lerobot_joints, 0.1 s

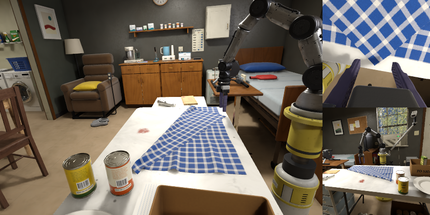R joints 46 24 27 101 0 28 -51, 277 -283 57, 0 0 -100, 10 -99 0, 57. Camera 476 694 419, 16 -93 -34, -99 -14 -6
{"j1.pos": 45.5, "j2.pos": 24.2, "j3.pos": 27.2, "j4.pos": 101.3, "j5.pos": -0.2, "j6.pos": 27.5, "j7.pos": -51.3, "grip.pos": 71}

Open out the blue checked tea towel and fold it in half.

{"j1.pos": 45.8, "j2.pos": 25.8, "j3.pos": 28.9, "j4.pos": 101.3, "j5.pos": -0.2, "j6.pos": 24.3, "j7.pos": -48.5, "grip.pos": 75}
